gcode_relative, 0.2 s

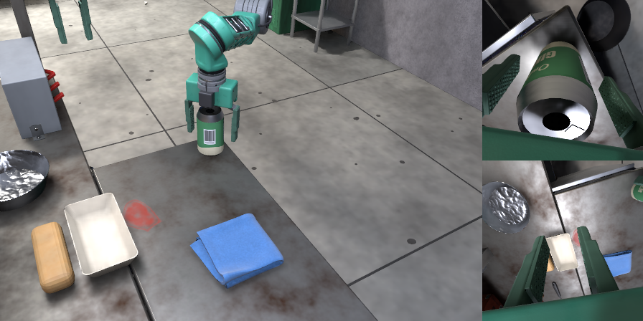R 499 22 1244, 0 0 -100, -70 71 0, 36. L 355 245 989, 0 0 -100, 1 100 0, 104. Base. Camera 1133 538 1561, -75 -21 -62, -29 96 3

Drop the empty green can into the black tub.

T2 G91 G1 X0.0 Y0.0 Z0.0 A0.0 B0.0 C0.0 S64.0
